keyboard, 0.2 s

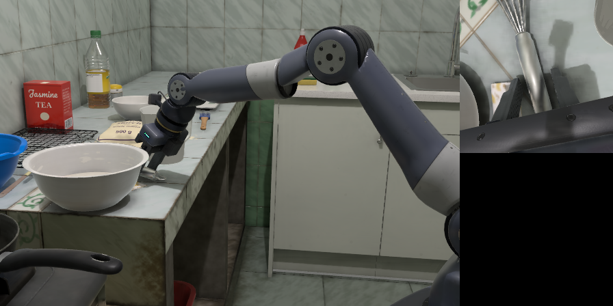R -188 376 1164, -48 85 21, 55 10 83, 41. Camera 1283, 0 28 96, 100 -1 0

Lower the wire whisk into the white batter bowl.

> f1 x39
